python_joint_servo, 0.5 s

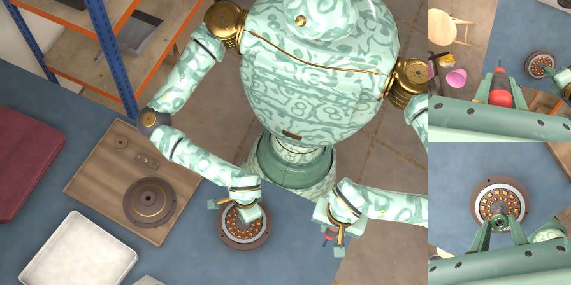R joints 76 21 -87 103 106 -109 -23, 410 -45 122, 0 0 -100, -64 -76 0, 34. L joints 94 42 -71 111 146 -136 -60, 432 185 322, 0 0 -100, 0 -100 0, 29. Torso joints 363. Base. Camera 855 114 1545, -39 -20 -90, -40 92 -4
right.servo_j([1.318, 0.366, -1.520, 1.797, 1.845, -1.906, -0.405])
right.gripper.move(0.034)
left.servo_j([1.640, 0.738, -1.243, 1.932, 2.556, -2.380, -1.045])
left.gripper.move(0.029)
torso.move(0.363)
base.move(0.000, 0.000, 0.000)

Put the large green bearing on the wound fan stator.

right.servo_j([1.218, 0.352, -1.534, 1.733, 1.709, -1.838, -0.476])
right.gripper.move(0.000)
left.servo_j([1.641, 0.738, -1.243, 1.933, 2.557, -2.380, -1.044])
left.gripper.move(0.019)
